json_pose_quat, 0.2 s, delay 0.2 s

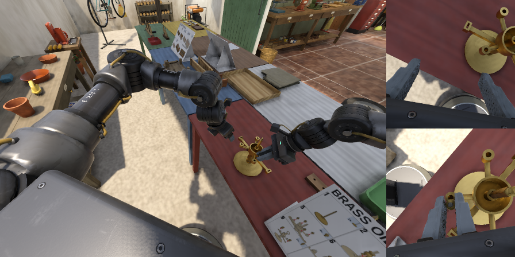R 505 -124 180, -6 50 -86, 99 12 0, 14. L 548 45 213, 42 -25 -87, -51 -86 0, 84. Base. Camera 123 28 699, 62 24 -75, 36 -93 0
{"right": {"position": [0.505, -0.124, 0.180], "rotation": [0.195, -0.641, -0.722, -0.172], "gripper": 0.014}, "left": {"position": [0.548, 0.045, 0.213], "rotation": [0.067, 0.933, -0.258, 0.244], "gripper": 0.084}, "base": [0.000, 0.000, 0.000]}

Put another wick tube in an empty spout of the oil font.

{"right": {"position": [0.503, -0.114, 0.179], "gripper": 0.000}}
